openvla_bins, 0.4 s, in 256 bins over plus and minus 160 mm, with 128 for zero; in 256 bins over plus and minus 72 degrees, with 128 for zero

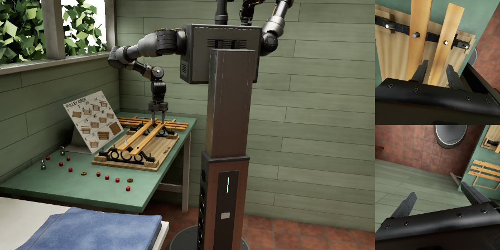R 362 -504 1936, -3 95 30, -96 5 -26, 110. L -176 -19 1829, -3 95 30, 99 8 -15, 46. Base. Camera 642, 3 -95 -30

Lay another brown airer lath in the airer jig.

128 128 128 128 128 128 255 107 93 141 129 108 121 115 128 128 128
